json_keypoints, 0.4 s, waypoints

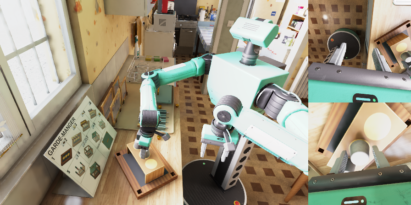R 639 45 123, 5 -5 -100, 63 78 0, 59. L 484 303 298, 0 -1 -100, 77 -64 0, 63. Base. Camera 896 624 837, -37 -74 -56, -90 43 4
{"right": {"points": [632.3, 50.4, 243.1, 613.4, 13.9, 123.6, 663.6, 75.4, 123.2]}, "left": {"points": [484.3, 303.8, 417.7, 515.7, 276.6, 297.8, 451.8, 329.2, 297.7]}, "base": [0.0, 0.0, 0.000]}

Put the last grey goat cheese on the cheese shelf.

{"right": {"points": [633.2, 49.9, 247.3, 614.4, 13.4, 127.7, 664.6, 75.0, 127.5]}, "left": {"points": [484.1, 304.0, 417.9, 515.6, 276.7, 297.9, 451.6, 329.4, 297.8]}}
